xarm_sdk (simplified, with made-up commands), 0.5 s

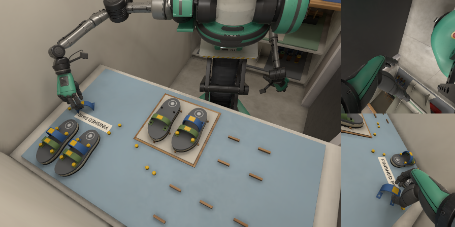R 447 -628 916, 0 0 -100, 94 35 0, 35, tips 15 22 124, 24 72 125, 6 72 125, -10 40 65, -21 39 59. L 11 275 653, -77 -19 -61, -25 -78 57, 96, tips 15 12 123, 21 -106 124, 4 -106 125, -13 -107 122, -28 -104 102. Base. Camera 925 -57 1596, -55 -19 -81, -18 98 -10
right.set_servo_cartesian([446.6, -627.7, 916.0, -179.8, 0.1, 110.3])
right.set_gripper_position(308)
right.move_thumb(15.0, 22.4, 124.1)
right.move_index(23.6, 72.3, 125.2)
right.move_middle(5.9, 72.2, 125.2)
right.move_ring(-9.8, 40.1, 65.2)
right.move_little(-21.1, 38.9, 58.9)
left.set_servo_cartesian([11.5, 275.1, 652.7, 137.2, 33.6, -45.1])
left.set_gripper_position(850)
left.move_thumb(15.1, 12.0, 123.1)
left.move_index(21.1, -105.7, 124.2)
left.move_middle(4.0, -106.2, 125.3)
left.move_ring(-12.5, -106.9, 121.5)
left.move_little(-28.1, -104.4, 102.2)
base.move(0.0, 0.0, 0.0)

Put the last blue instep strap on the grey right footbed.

right.set_servo_cartesian([446.9, -628.6, 905.7, -179.8, 0.1, 109.8])
right.set_gripper_position(311)
right.move_thumb(15.1, 21.8, 123.8)
right.move_index(23.3, 72.1, 124.9)
right.move_middle(5.9, 72.1, 124.9)
right.move_ring(-10.0, 40.0, 65.8)
right.move_little(-21.2, 39.1, 59.3)
base.move(-0.1, -0.1, 0.0)
